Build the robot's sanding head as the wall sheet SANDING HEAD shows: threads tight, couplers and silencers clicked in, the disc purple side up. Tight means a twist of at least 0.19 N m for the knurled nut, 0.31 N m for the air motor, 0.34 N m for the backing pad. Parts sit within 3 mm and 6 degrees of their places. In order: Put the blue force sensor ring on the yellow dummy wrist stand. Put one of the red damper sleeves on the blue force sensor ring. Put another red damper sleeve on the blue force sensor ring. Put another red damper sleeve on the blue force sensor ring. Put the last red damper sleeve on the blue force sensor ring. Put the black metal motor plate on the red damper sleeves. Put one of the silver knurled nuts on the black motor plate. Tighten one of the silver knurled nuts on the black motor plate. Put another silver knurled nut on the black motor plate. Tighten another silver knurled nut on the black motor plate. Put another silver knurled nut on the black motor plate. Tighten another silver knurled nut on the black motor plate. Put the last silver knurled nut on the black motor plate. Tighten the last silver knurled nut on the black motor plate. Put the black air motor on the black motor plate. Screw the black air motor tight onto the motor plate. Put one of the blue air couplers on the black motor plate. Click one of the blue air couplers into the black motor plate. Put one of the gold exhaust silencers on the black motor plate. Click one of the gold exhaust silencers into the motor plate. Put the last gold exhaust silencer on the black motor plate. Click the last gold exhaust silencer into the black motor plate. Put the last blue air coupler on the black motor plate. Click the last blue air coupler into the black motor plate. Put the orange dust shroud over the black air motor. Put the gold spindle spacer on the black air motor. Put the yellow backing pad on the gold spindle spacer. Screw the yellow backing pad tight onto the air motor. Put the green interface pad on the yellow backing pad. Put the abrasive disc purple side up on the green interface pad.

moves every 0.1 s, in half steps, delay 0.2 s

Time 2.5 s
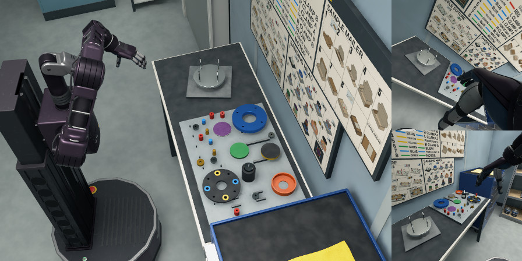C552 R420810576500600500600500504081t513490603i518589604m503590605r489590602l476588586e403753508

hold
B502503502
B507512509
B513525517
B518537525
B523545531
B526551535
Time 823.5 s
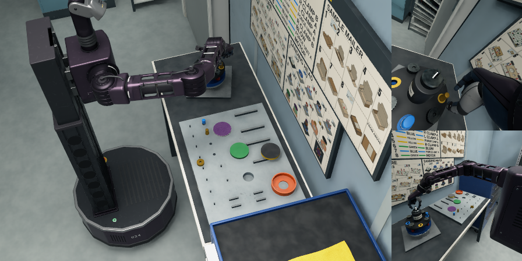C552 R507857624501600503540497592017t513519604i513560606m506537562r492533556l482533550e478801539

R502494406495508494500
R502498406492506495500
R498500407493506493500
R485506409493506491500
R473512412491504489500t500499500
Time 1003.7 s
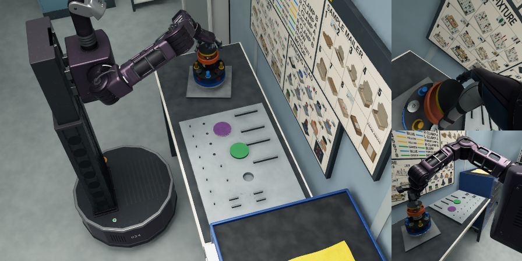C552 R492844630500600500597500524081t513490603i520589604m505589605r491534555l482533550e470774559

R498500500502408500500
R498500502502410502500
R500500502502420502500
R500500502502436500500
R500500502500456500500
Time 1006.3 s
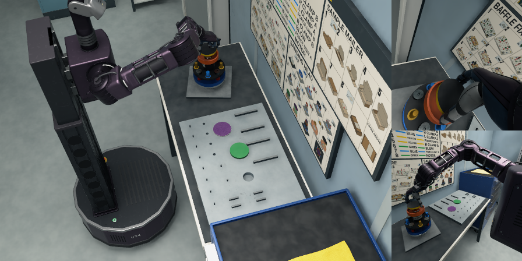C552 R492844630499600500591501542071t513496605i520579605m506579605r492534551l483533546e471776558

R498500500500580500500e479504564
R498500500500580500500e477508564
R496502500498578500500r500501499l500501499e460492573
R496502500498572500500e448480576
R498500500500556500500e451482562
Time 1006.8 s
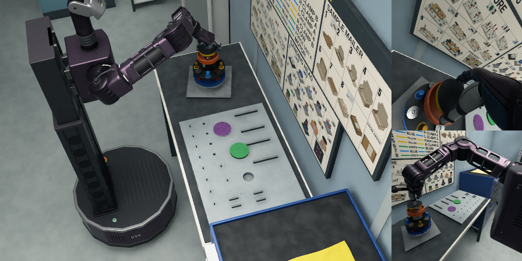C552 R492844629499600501596501472071t513495605i520579605m505579605r492534549l482534544e464774575

R498500500500538500500e465492541
R498500500500518500500r500501499e484498521
hold
hold
hold
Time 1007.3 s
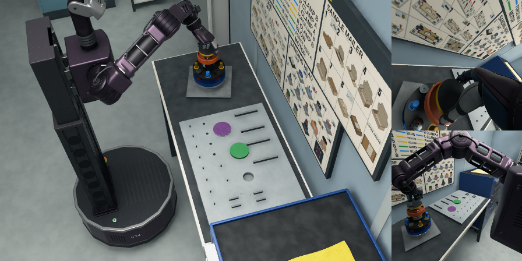C552 R492844629500600500580501440071t513495605i520579605m505579605r492535548l482535543e457772584

Rt500514502i499492501m500493500r500501500
Rt500505501i499497500m500497500
Rt500499500i500501500m500501500r500499500
Rt500497499i500503500m500503500r500499500
Rt500497499i500504500m500505500
Rt500497499i500508499m500510500r500499502l500499502
Rm500507500r500499505l500499504
hold
Rt500499500
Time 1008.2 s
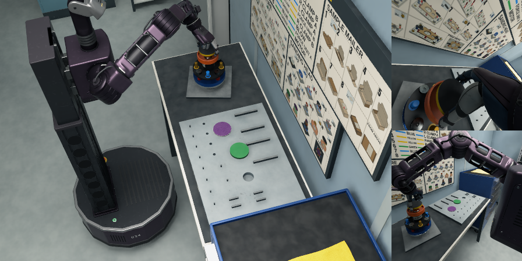C552 R492845629499600500580501440081t513492604i520585605m505586606r492535548l482534544e457772584

Rr500500503l500499503
Rr500500503
hold
R498500500500498500500
R498500500500484500500l501500501e509500485
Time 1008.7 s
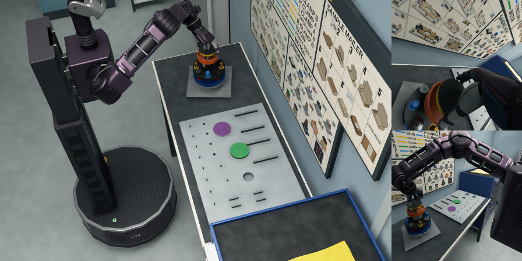C552 R492845629499600500580501440081t513490603i520589604m505589605r492534555l482533549e457772584

R498500500500464500500e525502466
R498500500500440500500e543508441
R500498500500420500500e557518420
R500498500500410500500e551516414
R500498502502406500500
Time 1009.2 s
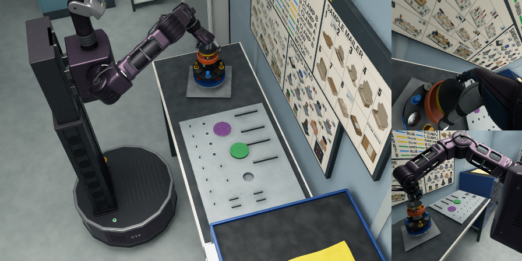C552 R492845629499600500594500467081t513490603i520589604m505589605r492534555l483533550e461772578

R498500502502408500500
R496500502502408500500
R498500502500408500500
R498500500500406500500
R498500500500410500500
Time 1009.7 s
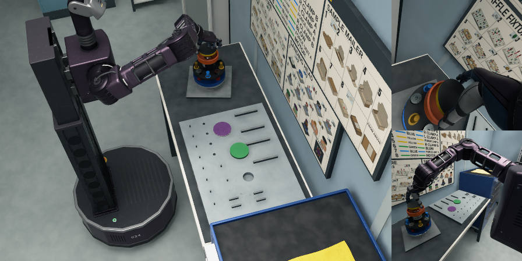C552 R492844630500600500589500546081t513490603i520589604m505589605r492534555l483533550e471775557

R498500502502412502500
R500498502502424502500
R500498502502442500500
R498500502502466500500
R498500502500486500500
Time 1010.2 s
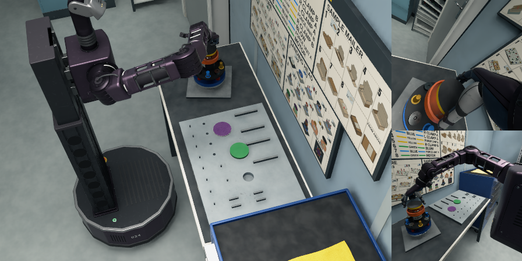C552 R492844630500600500531500595081t513490603i520589604m505589605r492534555l483533550e476784544

hold
hold
R498500502500500500500t500503501i500496501m500497500
Rt500504501i499492501m500495500
Rt500505501
R496498502t500506500i500495500m500496500
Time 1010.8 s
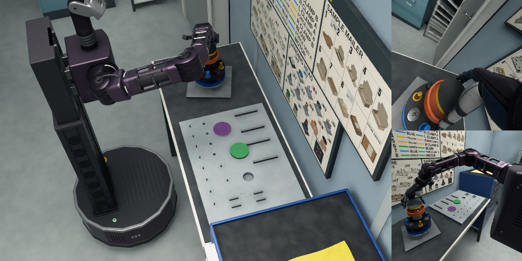C552 R493845630500600500525500597081t513491604i520587605m505588605r492534555l483533550e476785543

Rt500502500i500495500m500496500
Rt500499500i500499500m500495500
Rm500495500
R498498500500512500500m500495500e494480505
R498498500500528500500t500504501i500497501m500499500e489464511
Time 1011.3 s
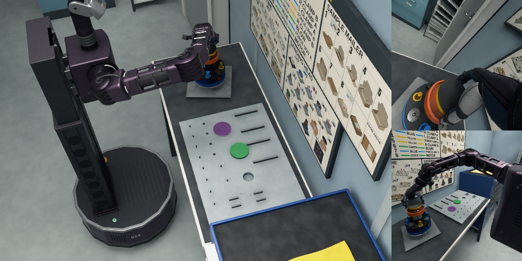C552 R492845630500600500525500597074t513494604i520581605m505581605r492534555l483533550e476785543

R498498500498550500500t500512502i500494501m500496500r500500499l500500499e484454521
R498500500498568500500t500519502i500490501m500492500r500500497l500500498
R498500500500578498500t501520502i499489501m500490500
R498500500500580498500l501500498e491490537
R498500502500580500500t501518501m499490499r500500498l501500498e495504542
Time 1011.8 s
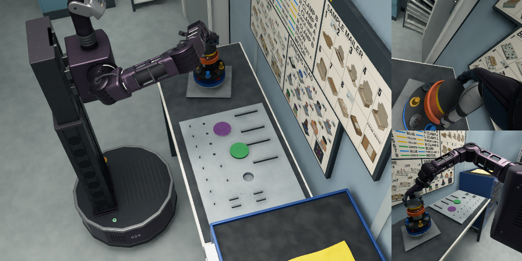C552 R492844630500600499559501581071t512497605i521580605m506580605r492534553l482533549e472775549

R500500502500580500500r500500498
R498500502500582500500r500500498l500500498
R498500500500580500500e476488568
R498500500500580500500m500491500r500500498l500500498
R498500500500580500500
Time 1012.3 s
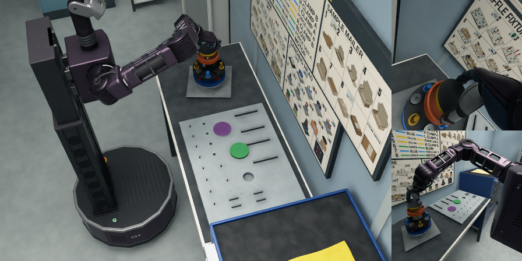C552 R492845630500600500595500530070t513497605i520579606m505579605r492534551l483533546e471775559

R498500500500580500500e470502568
R498502500498578500500t502518502r499501499l500501499e454488576
R498500500498566500500e448482570
R498500500500552500500e455486555
R498500500500530500500e473494532
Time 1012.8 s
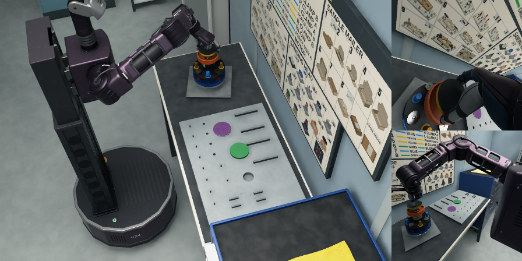C552 R492845629500600500590500456070t513497605i520579606m505579605r492534548l482533544e460773580

Rr500501499l500501499e489498513
hold
hold
Rt501511502i499494501m500494500
Rt500502500i500499500m500499500
Rt500498500i500502500m500502500
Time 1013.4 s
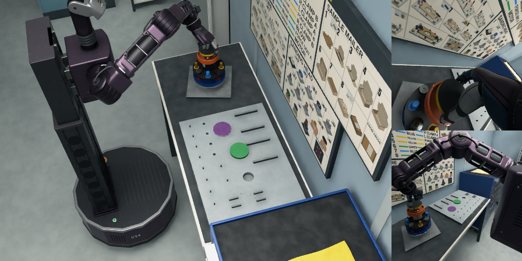C552 R492845629500600500580500440072t513495605i520580606m505580605r492535547l482535543e457772584

Rt500497499i500504500m500504500
Rt500496499i500508499m500509500r500500501l500500501
Rt500496499l500499503
Rr500499505
Rr500499504l500499504
hold
Rr500500502l500500502
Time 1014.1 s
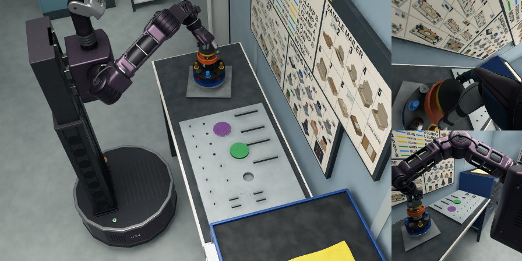C552 R492845629500600500580500440081t513490603i520589604m505589605r492534551l482534546e457772584

R498498500500494500500
R498498500500476500500r500500502l500500501e516498477
R498498500500454500500e534502455
R500500500500432502500r500500502l501499502e552514430
R500500500502416500500e555520416
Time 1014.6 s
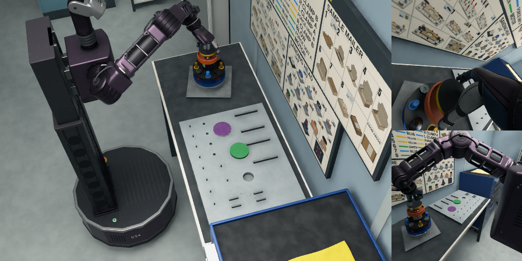C552 R492845629500600500584500446081t513489603i520589604m505589605r492534554l481533548e458772582

R500498502502408500500e545512415
R498498502502408500500
R498498502500408500500
R498500500500408500500
R498500500500408500500
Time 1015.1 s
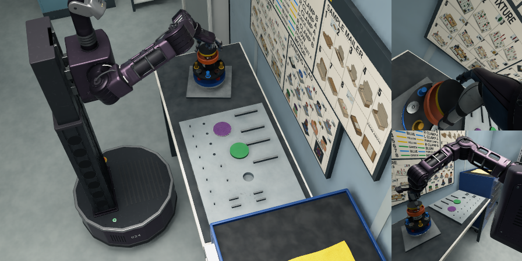C552 R492844630500600500598500521081t513490603i520589604m505589605r492534555l482532550e470774560

R498500500502408502500
R498500502502408502500
R500500502502416500500
R500500502502432500500
R498500502500452500500
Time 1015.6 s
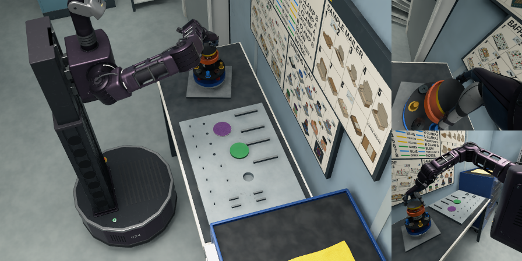C552 R492844630500600499552501585081t513490603i520589604m505589605r492534555l482532550e475780545

R498500502500474500500
hold
R498498502
hold
Rt500502501i500497501m500498500
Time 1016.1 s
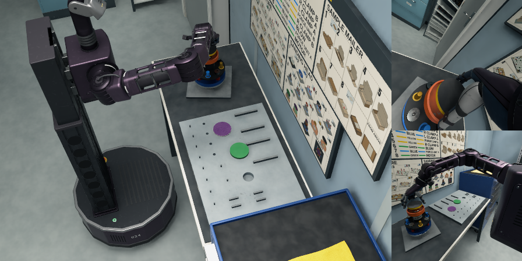C552 R493844630500600500525500597081t513490603i520589604m505589605r492534555l482532550e476785543

Rt500504501i500494501m500495500
Rt500504501
Rt500507501i500496500m500495500
Ri500496500m500495500
Rt499500500i500496500m500495500
Rt500499500i500501500m500495500
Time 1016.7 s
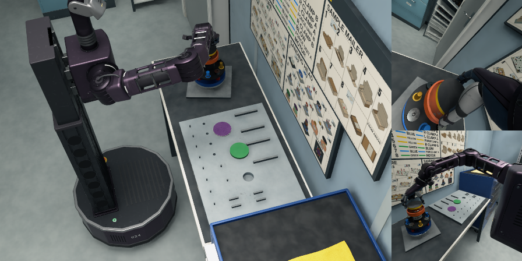C552 R493845630500600500525500597075t513495605i520582606m505583605r492534555l482532550e476785543

R498498502500510500500t500501500i499500500m500500499
R498498500500526500500t500510502i499496501m500498500r500500499l500501499e489468511
R498498500500548500500t500518502i500492501m500494500r500500497l500500498e484452521
R496500502498566500500t501521501i500490501m500491500
R498500502498576500500i499489501m500491500l501500498
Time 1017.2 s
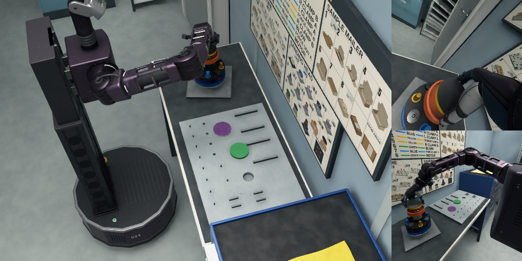C552 R493845630500600500537500593072t512496605i520581606m505581605r492534555l482533550e474780545

R498500504500580500500t503518501r500500498l501500498e491488539
R498500502500580500500r500500498e495504542
R498500502500580500500r500500498l500500498
R498500502498580500500
R498500504498580500500r500500498l500500498e474488570
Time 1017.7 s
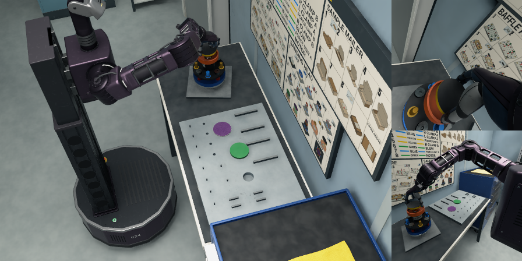C552 R492845629499600500586500551070t512497605i520580606m505580605r492534551l483533547e472776555

R498500504498582500500e472490572
R498500502498582500500t504519502i499491501r500500498l500501498e479508566
R500500502500580500500e472504568
R498502500500580502500e456488577
R498500502498570502500r500501499l500501499e448480574
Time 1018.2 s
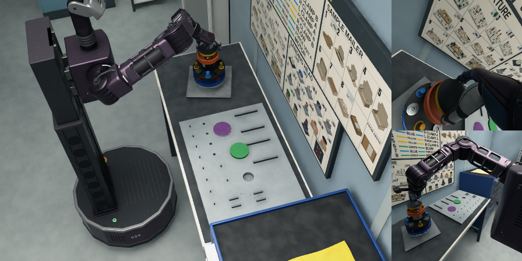C552 R492845629500600500599500483070t512497605i520580606m505579605r492534549l482533544e466775572

R498500502498554502500e453486560
R500500502500532500500e471494536
Re487500515
Rt504520501i498492500r499501499l500501500
R500500502500502502500
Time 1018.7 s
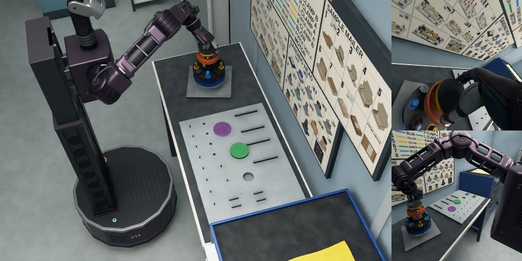C552 R492844629501600500581500441070t512497605i520579606m505579605r492535547l482535543e457772584

hold
hold
Rt503512501i499494501m500495500
Rt501503500i500499500m500499500
Rt500498500i500501500m500501500
Rt500497500i500504500m500504500
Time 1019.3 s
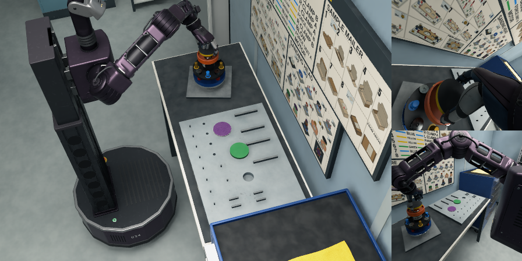C552 R492845629500600500580500440071t512497604i519580605m504580605r491536547l482535543e457772584

Rt500495499i500507500m501508500r500500501l500500501
R498500500t501495499m501509500r500500503l500498502
Ri500504499m501506500r500499503l501497503
Rr500499505l500499503
Rl500500502
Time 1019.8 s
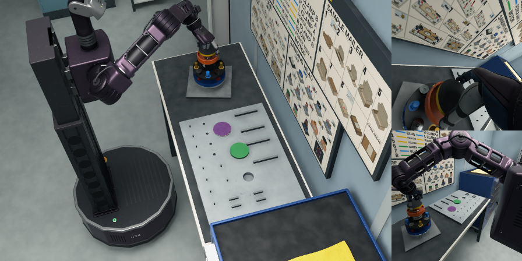C552 R492845629500600500580500440081t512490603i519587605m505589605r491535549l481534544e457772584

Rr500500503l500500501
R498500500500494500500l501500501
R498500500500478500500r500500502e516498479
R498498500500458500500i501502499l500500501e531502458
R498500500500434500500l500500501e550512432
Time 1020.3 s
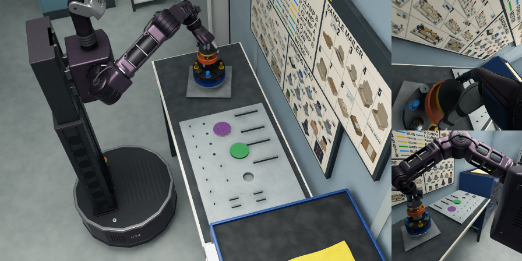C552 R492845629500600500583500445081t513489603i519587605m505590605r491534554l482533547e458772583

R500500500500416500500l500500501e555518416
R500498500502408500500r500499501l500500501e545512415
R498498502502406500500l500500501
R496498502500408500500l500500501
R498498502500408500500
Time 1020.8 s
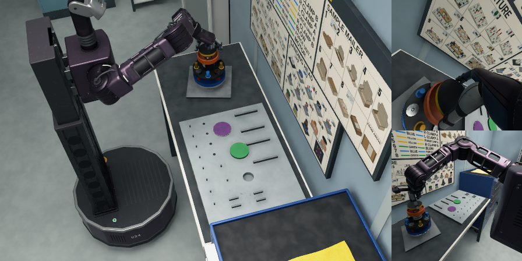C552 R492845629500600500599500512081t513489603i520585606m505590605r491534556l482533549e469774564

R498500500500406500500
R498502500502408502500
R500500500502410502500
R500500502502416500500i500504499
R498500502502430500500i500504499
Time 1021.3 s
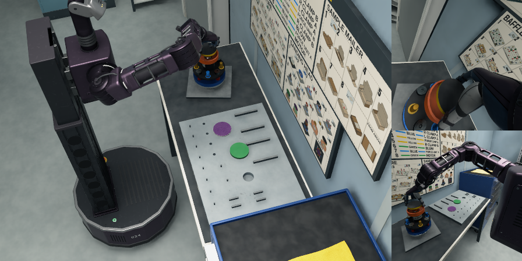C552 R492845630500600499559501580081t513489603i520586605m505590605r491533556l482533549e474779547

R498500502500448500500
R500498502500472500500
R498498502500490500500
hold
hold
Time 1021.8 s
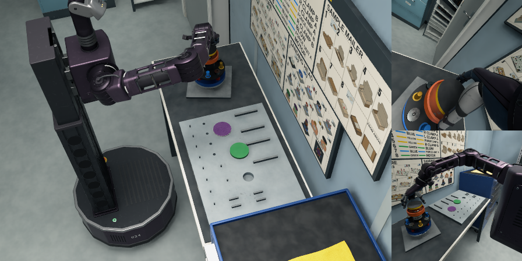C552 R493845630500600500525500597081t513489603i520589604m505590605r491533556l482533549e476786543

R498500502500500500500t500502501i500498501m500498500
Rt500505501i500492501m500495500
Ri500493501m500495500
Rt500508501i500496500m500495500
Ri500504499m500495500
Rt500501501m500495500
